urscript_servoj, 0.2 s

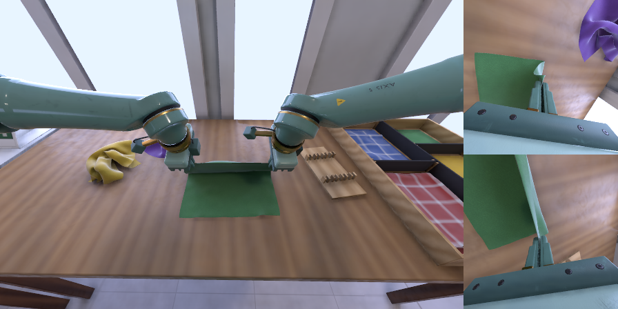R joints 136 29 -122 112 -114 72 -28, 562 -124 97, 36 0 -93, 93 0 36, 2. L joints 126 33 -110 113 -123 84 -34, 561 125 100, 36 -1 -93, 93 0 36, 2. Torso joints 177. Base. Head 0 42. Camera 226 0 435, 74 0 -67, 0 -100 0
servoj([2.3716, 0.5026, -2.1295, 1.9560, -1.9826, 1.2559, -0.4857]) # right
rq_move(250) # right
servoj([2.2064, 0.5834, -1.9146, 1.9636, -2.1494, 1.4726, -0.5917]) # left
rq_move(250) # left
set_torso([0.177])
set_base([0.000, 0.000, 0.0000])
set_head([0.0003, 0.7325])

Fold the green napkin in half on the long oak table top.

servoj([2.3706, 0.5127, -2.1573, 2.0876, -2.1219, 1.2508, -0.3165]) # right
rq_move(243) # right
servoj([2.1969, 0.6036, -1.9483, 2.1005, -2.2744, 1.4783, -0.4455]) # left
rq_move(243) # left
set_base([0.000, 0.000, -0.0001])
set_head([0.0022, 0.7326])
